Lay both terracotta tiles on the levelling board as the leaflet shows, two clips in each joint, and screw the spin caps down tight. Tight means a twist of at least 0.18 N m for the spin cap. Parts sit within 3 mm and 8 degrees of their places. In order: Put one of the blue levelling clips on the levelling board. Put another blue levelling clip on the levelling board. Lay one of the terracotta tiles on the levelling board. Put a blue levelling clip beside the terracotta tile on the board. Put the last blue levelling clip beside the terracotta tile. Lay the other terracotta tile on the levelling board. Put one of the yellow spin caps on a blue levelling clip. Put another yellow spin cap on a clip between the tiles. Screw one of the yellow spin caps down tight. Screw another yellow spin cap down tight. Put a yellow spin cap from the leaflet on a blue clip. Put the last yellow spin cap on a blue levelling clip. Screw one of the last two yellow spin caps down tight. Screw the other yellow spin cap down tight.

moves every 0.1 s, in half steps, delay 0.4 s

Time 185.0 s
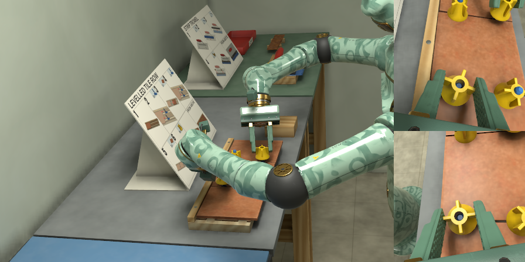C522 R525679646495577436400497505036e586631724 L497679616526568568593501463036e528644524

R500504500501500498514 L500504500498500499514
R500504500501500498513
L500502500500500500500
hold
R504498499506494502500 L502498499496506505500
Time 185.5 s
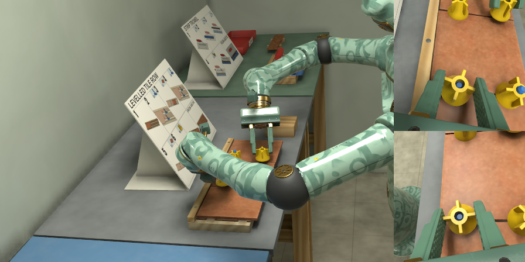C522 R526680646494577436400497505036e586632724 L497680616526568569593502463036e528644524

R504500501517482505500 L502500499490516512500
R502500501525474508500 L502500499484524518500
R502500501527472508500 L505500497483528520500
R503500503527474508500 L503500497483528520500
R503500503527474508500 L502500499483528520500
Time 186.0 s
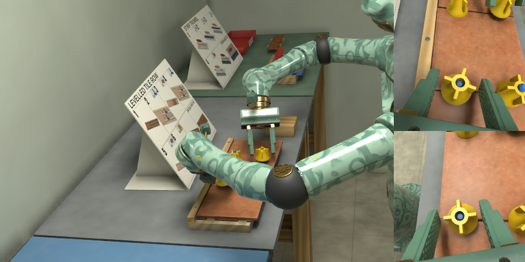C522 R526681646496579438400497502049e585631723 L497681616527570566592503460050e528644525

R501500502527472508500 L502500499483528520500
R501500502527472508500 L501500496483526522500
R501500502527474508500 L501500498483526522500
R502500501527474508500 L501500498483528520500
R502498501527472508500 L501500498482528519500
